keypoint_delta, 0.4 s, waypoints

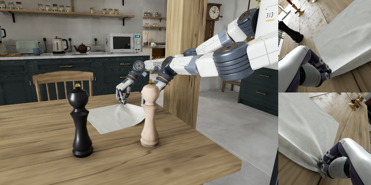R -86 350 1040, -2 100 -1, -85 -2 -52, 0, tips 14 45 124, 22 48 125, 2 50 125, -13 47 122, -27 49 110. L 45 310 819, -1 100 0, 89 1 46, 0, tips 13 -42 125, 22 -49 125, 5 -51 125, -13 -47 122, -28 -49 109. Base. Camera 365, 0 27 96, 100 0 0

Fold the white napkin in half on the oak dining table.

R500497500502500500502500500t505529484i497484492m502491496r500500500l500500500 L499501500505499503497499499t506469484i496518491m500509495r500499500l500499500 B500500500
